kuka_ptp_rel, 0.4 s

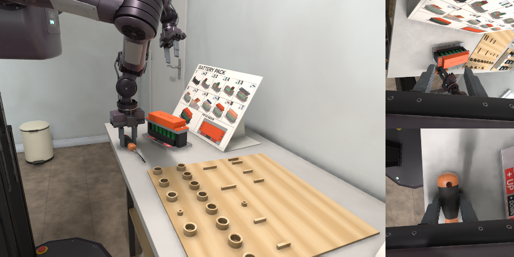R joints 80 13 -118 103 -59 -15 69, 335 -6 17, -2 5 -100, 95 31 0, 33. L joints 115 56 -119 82 -66 46 -30, 543 270 296, 0 -58 -82, 46 -73 51, 52. Torso joints 840. Base. Camera 326 -893 389, 26 91 -34, 97 -26 5

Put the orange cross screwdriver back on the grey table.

R: PTP_REL {A1 -0.02, A2 -0.04, A3 0.04, A4 -0.11, A5 -0.09, A6 0.19, A7 0.01}
R: GRIP(47.5)
